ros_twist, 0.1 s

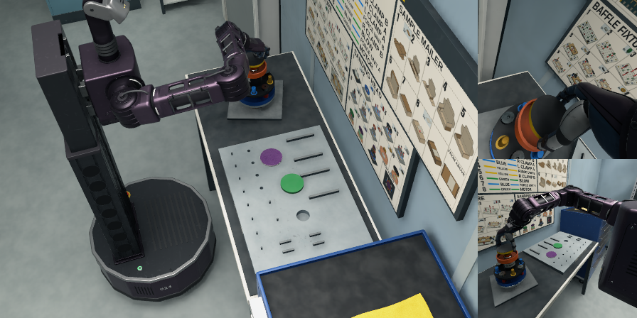R 517 76 214, 1 5 -100, 97 24 2, 69, tips 13 -2 104, 20 80 105, 4 78 105, -8 35 47, -18 35 43. Base. Camera 131 -1399 1577, 12 61 -78, 96 -28 -7

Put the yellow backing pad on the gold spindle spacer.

twist: {linear: {x: -0.001, y: 0.006, z: -0.004}, angular: {x: 0.01, y: -0.02, z: -0.57}}
gripper: {position: 0.054}
thumb: {thumb_x: 0.000, thumb_y: 0.000, thumb_z: 0.000}
index: {index_x: 0.000, index_y: 0.000, index_z: 0.000}
middle: {middle_x: 0.000, middle_y: 0.000, middle_z: 0.000}
ring: {ring_x: 0.000, ring_y: 0.000, ring_z: 0.000}
little: {little_x: 0.000, little_y: 0.000, little_z: 0.000}
cmd_vel: {linear: {x: 0.000, y: 0.000}, angular: {z: 0.00}}
